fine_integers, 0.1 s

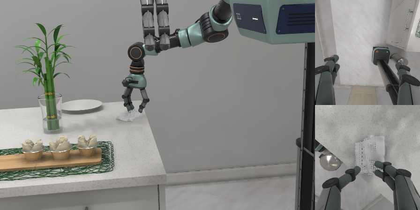R 391 -634 958, 9 -5 -99, 76 -64 10, 32, tips 0 -25 146, 12 24 147, -12 24 147. L 411 361 1344, 0 0 -100, 0 -100 0, 126, tips 0 75 145, 12 -74 147, -12 -74 147. Camera 485 1097 1415, -10 -96 -25, -99 12 -4
39140,-63362,95816,27698,12924,851,3199,0,-2500,14558,1151,2422,14685,-1151,2395,14683,41081,36085,134353,-31408,-2,25,12610,0,7515,14544,1151,-7409,14652,-1152,-7409,14652

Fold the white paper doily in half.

39118,-63399,94188,27628,12895,854,3210,0,-2561,14555,1151,2436,14679,-1151,2459,14678,41103,36066,134344,-31407,-3,47,12610,0,7516,14543,1152,-7410,14652,-1151,-7410,14652
